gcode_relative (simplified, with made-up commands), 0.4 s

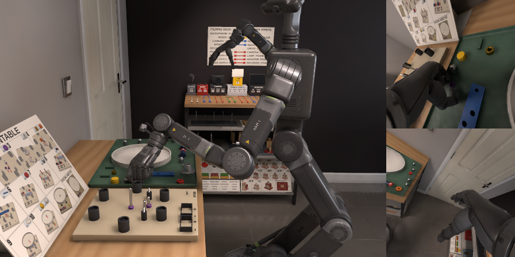R 305 -331 353, 0 0 -100, 100 0 0, 96, tips 15 -12 123, 21 106 124, 4 106 125, -13 107 122, -28 104 102. L 472 372 6, 1 0 -100, -47 -88 -1, 15, tips 18 -26 106, 17 -68 107, 7 -44 74, -10 -40 66, -21 -39 60. Base. Camera 39 1368 524, 23 -93 -28, -97 -24 1

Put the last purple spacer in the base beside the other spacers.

T1 G91 G1 X0.2 Y-0.5 Z-0.2
T2 G91 G1 X0.8 Y0.5 Z-2.8 A0.0 B0.0 C0.0 S14.7
T2 M100 (index) -0.4 -0.9 0.2
